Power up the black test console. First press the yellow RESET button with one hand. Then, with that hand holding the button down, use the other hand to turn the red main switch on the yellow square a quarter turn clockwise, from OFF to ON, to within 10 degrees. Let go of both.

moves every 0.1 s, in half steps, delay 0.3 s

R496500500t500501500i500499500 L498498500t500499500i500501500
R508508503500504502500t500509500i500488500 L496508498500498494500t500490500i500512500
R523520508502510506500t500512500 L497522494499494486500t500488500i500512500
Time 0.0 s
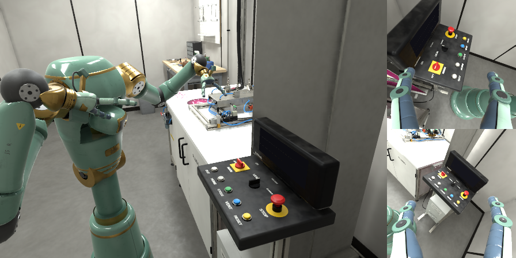C523 R460541379565545561576457451083t500451596i500549597e406578340 L519565486531561427414486451083t500550596i500451597e457576530

R545538514503520514500t500511499i500490499 L501542484500490476500t500489500i500511500
R567558520502528522500t500508499i500490499 L506562472505486468500t500492500i500510500
R578568525502534524500t500506500i500489500e543512514 L511570461512484471500t500494500i500511500
R580572525502536524500t500505500i500488500e556518523 L518570453522484480500t500495500i500511500
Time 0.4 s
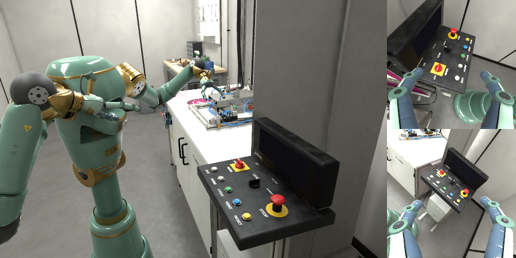C523 R464545380567547557574460446066t500461597i500538597e406578340 L519569485538559428414492449067t500539597i500462597e454579529

R580572525502534524500t500505500i500488500e560520529 L526564448529486492500t500495500i500511500
R582574523502534526500t500506500i500488500e561520535 L531556444536490503500t500494500i500505500
R580574523502536526500t500507500i500488500 L533548444541494511500t500493500i500505500
R578576523502536524500t500508500i500488500 L532542448545498518500t500492500
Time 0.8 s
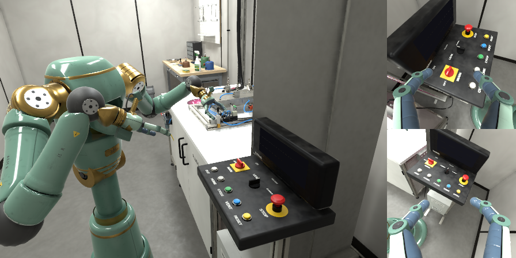C523 R484562386569561539563476426044t500469596i500524597e418582345 L524585474556560443422516440045t500531597i500475597e449587524

R575576520502534524500t500511500i500494500 L530538454546500522500t500498499i500509498e616444485
R571576518502534524500t500512500i500494500 L527536464546502524500t500489497i500520493e607460465
R569578516502534524500t500512500 L524536472548504526500t500498500i500499500e591488443
R569582516502534524500t500503499i500493498 L522538476548508528500e575514424
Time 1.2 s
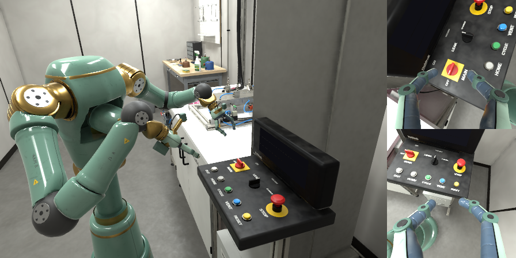C523 R500577390565572525548487413024t500477596i500512597e428585352 L531595464550579464421525444033t500523597i500479597e465580525

R567586514502534524500t500511495i500481490 L518536479548512530500
R563590511502534524500t500503499i500495498 L513536483546512530500
R555586509502534522500t500510497i500490495 L511534491544512528500
R546580506502530520500t500500502i500508504 L506532497540512525500
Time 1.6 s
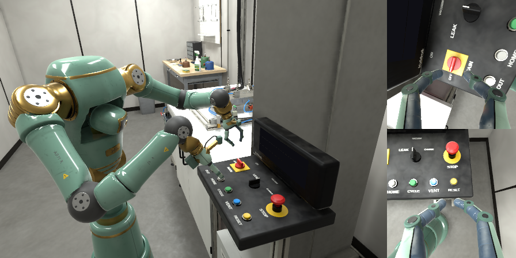C523 R518598393553585509522497403001t500490595i500503594e442587367 L537605459529596498413525459028t500520596i500482597e488577509

R532566503501524516500t500502500i500499500 L502524500530510521500e526494458
R518546501501516512500t500499501i500506502 L498514502521508516500e520488474
R506524498502508506500 L496506502511504509500e511492485
R500508498 L496502500
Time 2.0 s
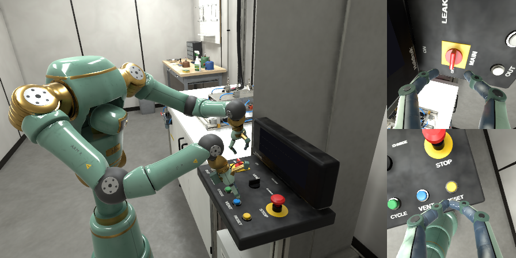C523 R529616395540592500501500400000t500493596i500503595e450586379 L540612458511596525406518473029t500521597i500480597e495578497

hold
R496498500500500500500i500501501
hold
hold
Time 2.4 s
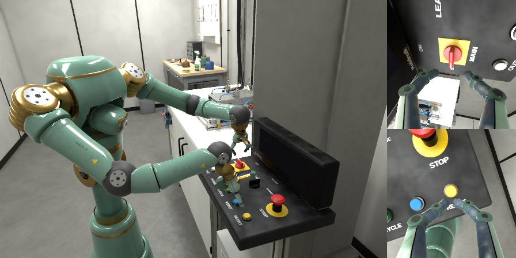C523 R530620395537593499497500400004t500492596i500507597e452585381 L539613459508595530404515475030t500521597i500480597e496577495

R496496500
R494494500 L494498500
hold
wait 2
R504512498t500504500i500494500 L498510504
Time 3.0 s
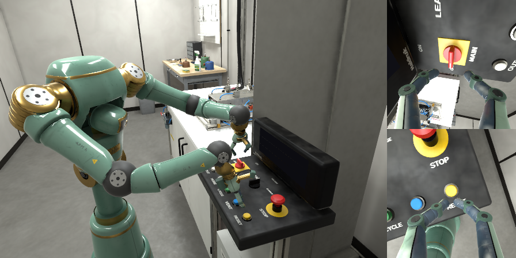C523 R530619395537593499497500400004t500492596i500507597e452585381 L539613459508595530404515475030t500521597i500480597e496577495

R510528497 L499524508
R510534497t500504500 L499532510
R506534497t500503499i500494497 L499536512
R502528498t500512493i500481488 L499534510
R498520500t500521485i500470474 L499528510
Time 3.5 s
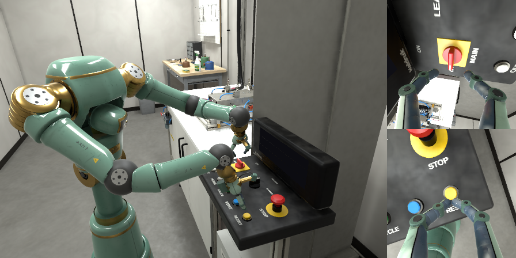C523 R532623395537593499497500400000t500495596i500504598e453584383 L540617460508595530404515475030t500521597i500480597e495578496

R496514500t500526479i500466464 L498522506
R496510500 L498514504
R496508500t500524480 L498506502
Rt500523481
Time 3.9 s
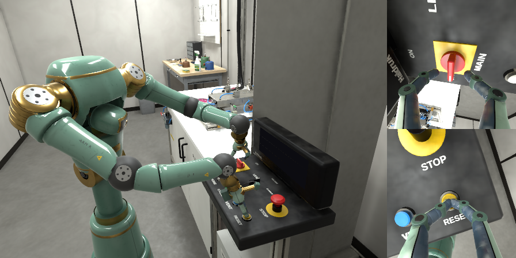C523 R533629394537593499497500400000t500497595i500502596e454584385 L540623462508595530404515475030t500521597i500480597e494580496

hold
hold
Rt500521484
hold
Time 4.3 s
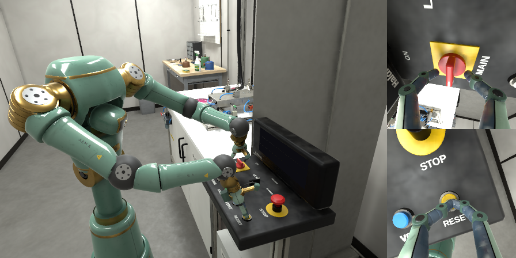C523 R533629394537593499497500400000t500500593i500503596e454583385 L540626463508595530404515475030t500521597i500480597e494580496

L498496498
hold
Rt500520484
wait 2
Lt500495500i500505500
hold
Lt500494500i500505500
Lt500494500i500505500
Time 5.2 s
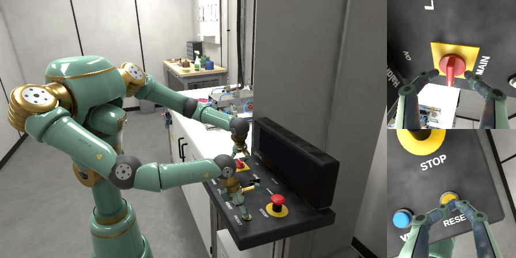C523 R533629394537593499497500400000t500500593i500503596e455583385 L540625463508595530404515475029t500520597i500480597e494580496

Lt500495500i500505500
Lt500494500i500505500
Lt500494500i500505500
Lt500494500i500505500
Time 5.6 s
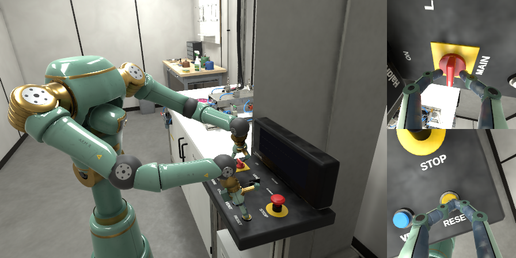C523 R533629394537593499497500400000t500500593i500503596e455583385 L540625463508595530404515475015t500513597i500486597e494580496

Lt500494500i500502500
Lt500493496i500511495
Lt500483489i500526484
Lt500475480i500535469
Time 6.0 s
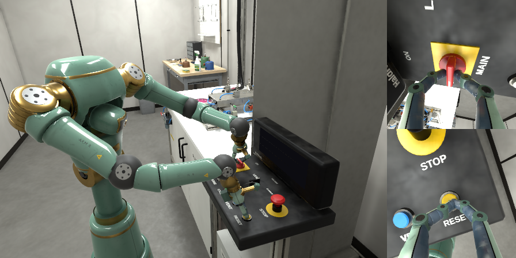C523 R533629394537593499497500400000t500500593i500503596e455583385 L540625463508595530404515475006t500507598i500490598e494580496

L498498500500506500500t500475479i500535467
L498498500500520500500t500475480i500535467
L498496500500536498500
L498496500500554498500
L498496500500566500500
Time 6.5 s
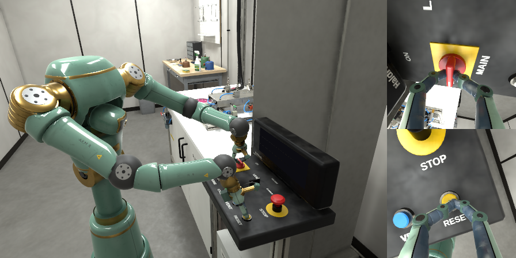C523 R533629394537593499497500400000t500500593i500503596e455583385 L540626463509595529403515482002t500505595i500492597e494580497

L498496500500570500500
L498496500500572498500
L498496500500572498500
L498498500500570500500
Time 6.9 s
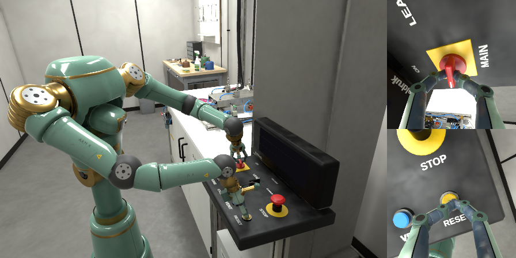C523 R533629394537593499497500400000t500500593i500503596e455583386 L540626463521595522405515526002t500506596i500492596e492578503

L500496500500570500500
L500496500498572498500
L500498500498572498500
L502498498500568498500
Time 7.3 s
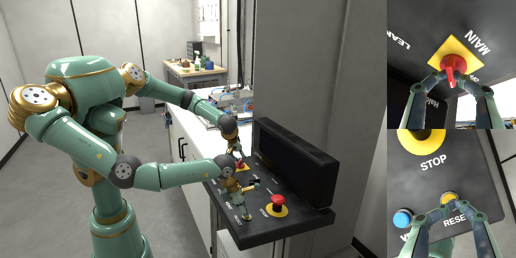C523 R533629394537593499497500400000t500501593i500503596e455583386 L539626463529595511426515566002t500506596i500493596e491575508

L502496498500560498500
L502496496498548500500i500533469
L502498496498534500500
L502496496500520498500
